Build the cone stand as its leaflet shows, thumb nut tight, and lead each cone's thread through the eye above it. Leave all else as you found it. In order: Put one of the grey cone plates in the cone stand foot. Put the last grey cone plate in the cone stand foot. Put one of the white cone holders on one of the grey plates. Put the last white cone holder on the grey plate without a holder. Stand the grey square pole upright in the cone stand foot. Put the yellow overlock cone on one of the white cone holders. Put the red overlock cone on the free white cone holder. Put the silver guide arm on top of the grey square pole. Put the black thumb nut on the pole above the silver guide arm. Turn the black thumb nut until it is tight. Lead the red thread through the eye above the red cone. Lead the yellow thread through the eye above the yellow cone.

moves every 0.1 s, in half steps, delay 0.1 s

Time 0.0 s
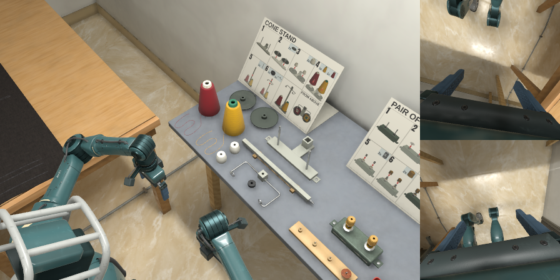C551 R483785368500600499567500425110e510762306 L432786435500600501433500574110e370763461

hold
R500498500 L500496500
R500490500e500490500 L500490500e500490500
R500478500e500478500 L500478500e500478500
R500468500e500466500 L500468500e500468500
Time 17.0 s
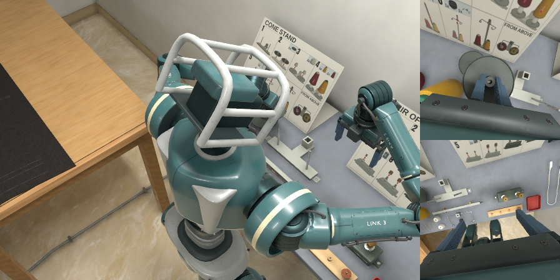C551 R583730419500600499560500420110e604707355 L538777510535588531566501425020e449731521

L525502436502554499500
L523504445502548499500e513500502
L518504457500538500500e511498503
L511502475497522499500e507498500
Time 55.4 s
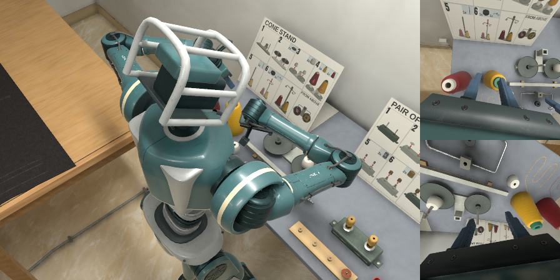C551 R522776481515591539407500536066e570732410 L499762530538591519546500411038e404713531

R413544545500512500500
R429560537500510500500
R456582524503506501500
R481586511e475532501
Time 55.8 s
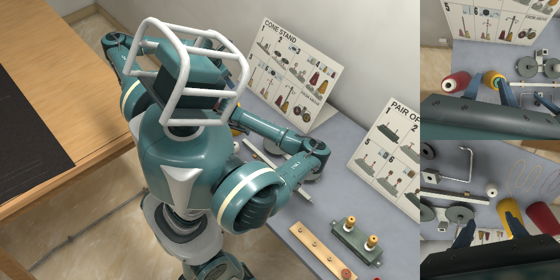C551 R506784489519591537410501544066e554738424 L499762530538591519546500411038e404713531

R495572503
R500546500500500500500
R501522497
hold
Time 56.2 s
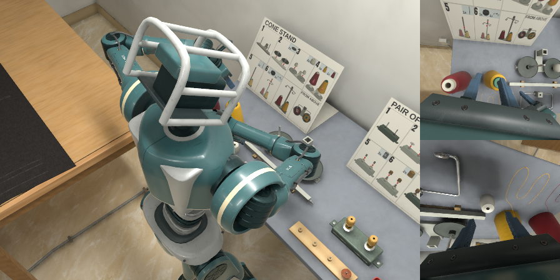C551 R502801492520591538411500545066e550744424 L499762530538591519546500411038e404713531

hold
hold
R501524502
R502548503
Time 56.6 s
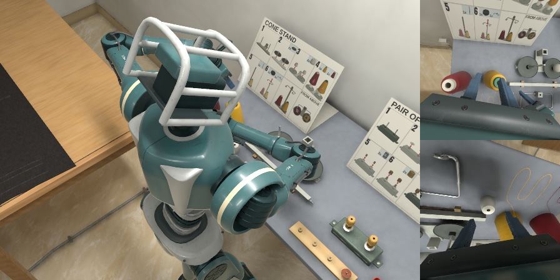C551 R502801491520591538411500545066e550744424 L499762530538591519546500411038e404713531

R502556503
R503548505
R501540502
R500528500
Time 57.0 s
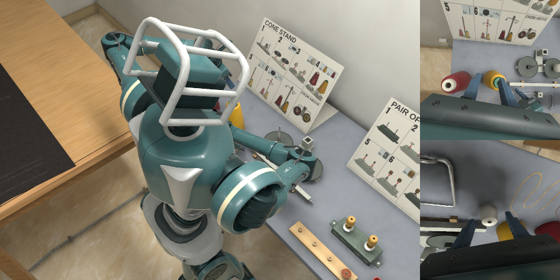C551 R502812492520591538411500545066e547748423 L499762530538591519546500411038e404713531

R500514500
R500504500
hold
R500500500500500500462
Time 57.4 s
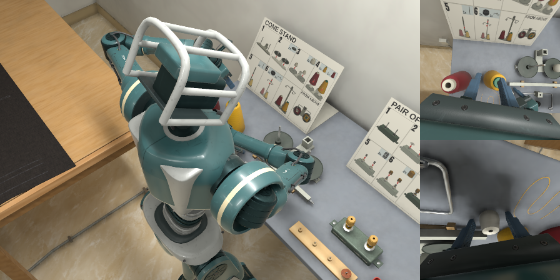C551 R502815492520591538411500545066e546750422 L499762530538591519546500411038e404713531

hold
hold
hold
hold
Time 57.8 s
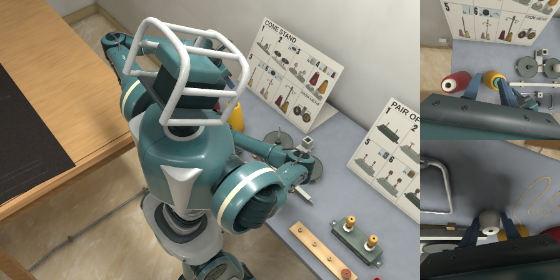C551 R503815492520591538411500545046e546750422 L499762530538591519546500411038e404713531

hold
hold
hold
R500476500
R500448500
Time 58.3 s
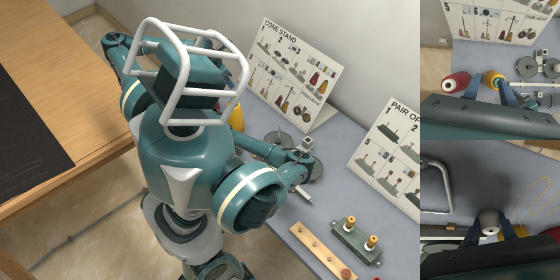C551 R502815492520591538411500545039e546750422 L499762530538591519546500411038e404713531

R506426499
R515418498 L502502499500502500540
R536418495 L503510489502514499540
R555422491 L503520477502528496540
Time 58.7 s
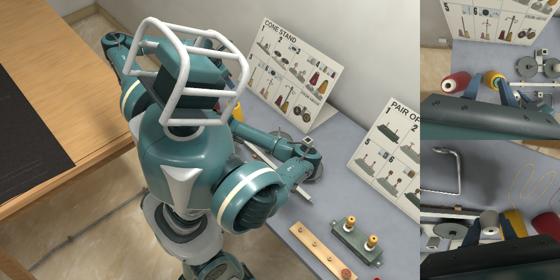C551 R505799492519590538411500545039e550744423 L499763530538591519544500410044e404713531

R572430488 L505530465501542495540
R577438489 L505534457501548495535
R582448489 L504530463501542495500
R582460489 L503522473501530495500
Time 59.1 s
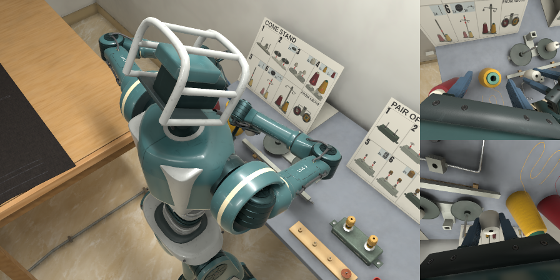C551 R520785490519591538411500545039e562736418 L500769523545589507516500401080e402713530

R579478488 L502510487501516497500
R573494489
R562502491 L500500500
R550504494
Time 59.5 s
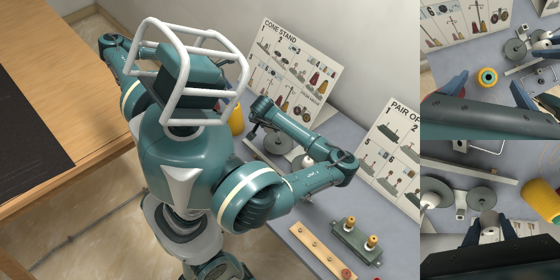C551 R536781487519591537411500545039e570732408 L501771520547588503505500400092e401713529

R528502497
Re506492494
R500500500
hold
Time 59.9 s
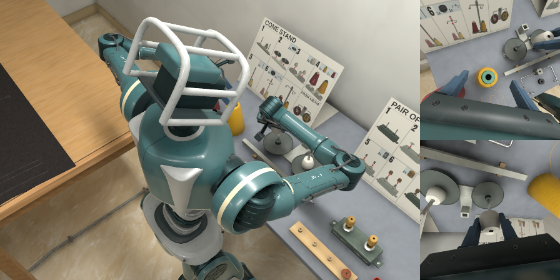C551 R541781487519591538411500545039e573731404 L500771520547588503505500400092e401713529

R501500502
R509502515
R517504529
R519508533
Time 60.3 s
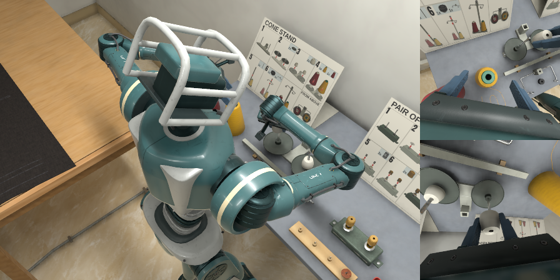C551 R542782489520591537411500546039e573730405 L500771520547588503505500400092e401713529

R516510528
R509510515
R503508505
R500508500
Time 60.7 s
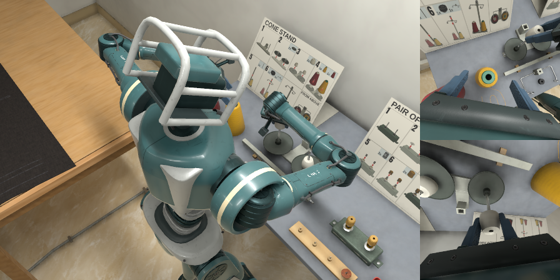C551 R545784493519591537411500546039e571731408 L500771520547588503505500400092e401713529

R499508498
R499510498
R500510500
hold
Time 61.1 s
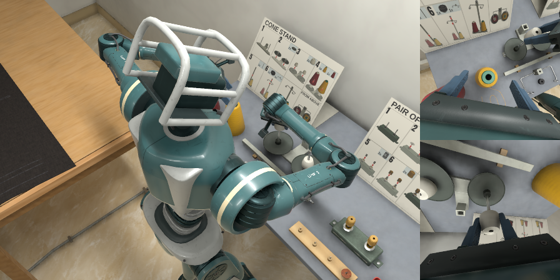C551 R545786493519591537411500546039e571732407 L500771520547588503505500400092e401713529

R500502500
hold
hold
R500520500
R500542500
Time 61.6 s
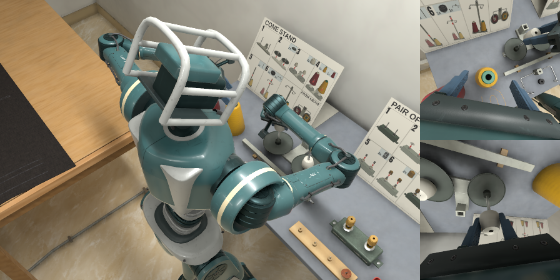C551 R545786493520591538411500546039e571732407 L500771520547588503505500400092e401713529

R500560500
R501564502
R500560500
R500548500
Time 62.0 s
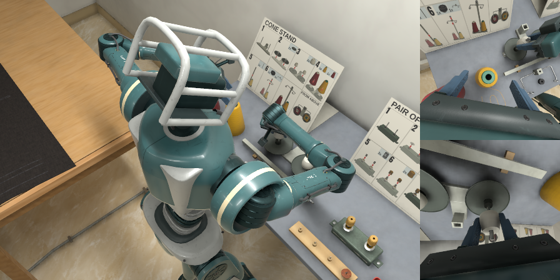C551 R545799493520591537411500545039e569738407 L500771520547588503505500400092e401713529

R500534500
R500522500
R500512500
hold
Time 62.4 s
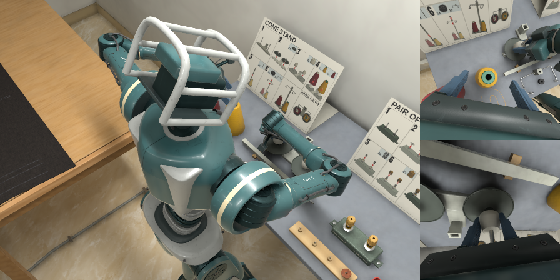C551 R545806493519591537411500545039e567741407 L500771520547588503505500400092e401713529

hold
R500500500500500500521
hold
hold
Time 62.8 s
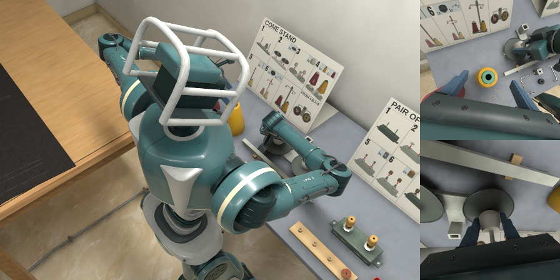C551 R545806493519591538411500545049e567742407 L500771520547588503505500400092e401713529

hold
R500494500
R499472494
R495444487
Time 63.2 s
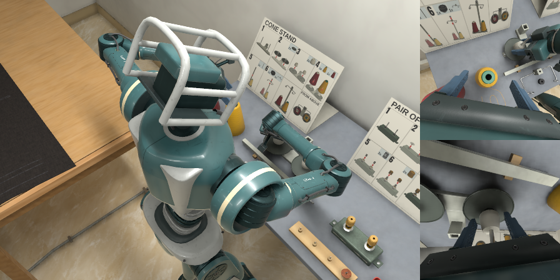C551 R545805493519591537411500545060e567741407 L500771520547588503505500400092e401713529

R490420480501500502500
R487410475500506504476e526458489
R492430470502522515500
R494460466504540530500
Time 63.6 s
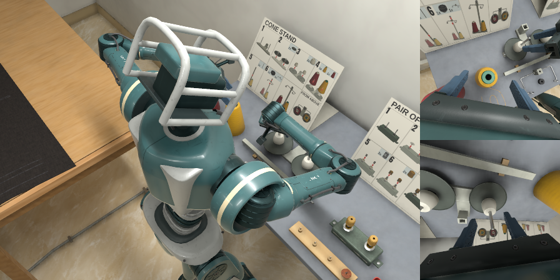C551 R543788489519591538412498548055e571735404 L500771520547588503505500400092e401713529

R496492458507560547500
R498508454508574556500
R500518453505580560500
R498518454503582561500
